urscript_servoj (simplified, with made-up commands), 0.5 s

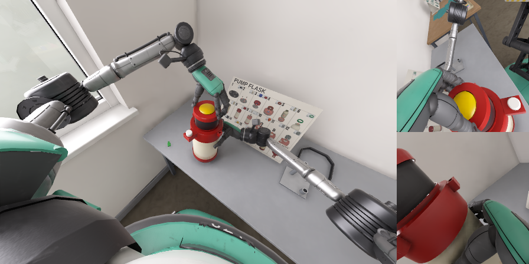R joints 47 18 -66 59 137 -48 -22, 462 104 859, -56 78 -26, 81 58 0, 96, tips 15 -18 120, 20 109 123, 4 108 124, -13 106 121, -28 101 104. L joints 74 46 -63 95 109 -86 -54, 441 114 1025, -8 3 -100, 22 97 1, 92, tips 17 11 124, 20 -96 127, 4 -96 126, -12 -94 122, -28 -96 106. Torso joints 296. Base. Head 19 48. Camera 105 26 1345, 58 22 -79, 32 -95 -2
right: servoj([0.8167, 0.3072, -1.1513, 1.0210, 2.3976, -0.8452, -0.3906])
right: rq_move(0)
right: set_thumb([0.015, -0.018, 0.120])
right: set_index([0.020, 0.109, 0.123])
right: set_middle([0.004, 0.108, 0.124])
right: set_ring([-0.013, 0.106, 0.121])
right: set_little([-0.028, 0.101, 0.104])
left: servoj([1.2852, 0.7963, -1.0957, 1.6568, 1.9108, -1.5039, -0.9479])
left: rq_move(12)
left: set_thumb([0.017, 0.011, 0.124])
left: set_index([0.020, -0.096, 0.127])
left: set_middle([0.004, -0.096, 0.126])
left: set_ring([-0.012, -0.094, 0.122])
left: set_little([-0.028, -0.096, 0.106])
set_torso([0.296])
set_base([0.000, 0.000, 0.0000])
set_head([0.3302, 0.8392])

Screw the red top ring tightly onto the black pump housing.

right: servoj([0.8150, 0.3021, -1.1528, 1.0192, 2.3973, -0.8458, -0.3920])
right: set_thumb([0.013, -0.013, 0.121])
right: set_index([0.021, 0.103, 0.125])
right: set_middle([0.004, 0.105, 0.125])
right: set_ring([-0.013, 0.103, 0.122])
right: set_little([-0.028, 0.102, 0.103])
left: servoj([1.4697, 0.5283, -1.3121, 1.3326, 2.0127, -1.9492, -1.7445])
left: rq_move(51)
left: set_thumb([0.013, -0.022, 0.128])
left: set_index([0.019, -0.086, 0.129])
left: set_middle([0.005, -0.086, 0.125])
left: set_ring([-0.012, -0.092, 0.122])
left: set_little([-0.028, -0.097, 0.106])
